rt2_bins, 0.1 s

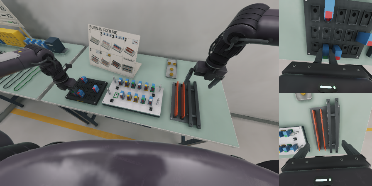R 463 -274 199, 0 0 -100, -17 -99 0, 110. L 458 457 57, 0 0 -100, -16 -99 0, 19. Base. Camera 125 6 602, 54 4 -84, 7 -100 0

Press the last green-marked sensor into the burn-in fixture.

0 128 128 128 128 128 128 0 128 128 132 128 128 128 255 128 128 128
